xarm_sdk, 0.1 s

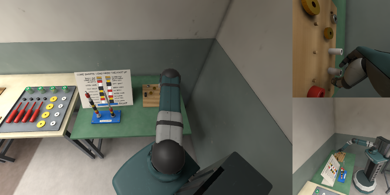R 587 -511 764, -3 -64 -77, 100 -4 0, 22, tips 15 21 124, 15 73 125, 6 43 74. Base. Head -36 52. Camera 2 129 1645, 50 -36 -78, -58 -81 0
arm.set_servo_cartesian([587.4, -511.5, 764.0, -179.8, 39.8, 87.9])
arm.set_gripper_position(194)
arm.move_thumb(15.0, 21.2, 124.4)
arm.move_index(15.1, 73.1, 125.3)
arm.move_middle(6.0, 43.1, 73.8)
base.move(0.0, 0.0, 0.0)
head.move(-35.6, 51.7)

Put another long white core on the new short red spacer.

arm.set_servo_cartesian([587.5, -511.3, 764.1, -179.8, 39.9, 87.9])
arm.set_gripper_position(152)
arm.move_thumb(15.0, 26.2, 124.4)
arm.move_index(15.1, 68.1, 125.3)
arm.move_middle(6.0, 43.2, 74.1)
base.move(0.1, 0.0, 0.0)
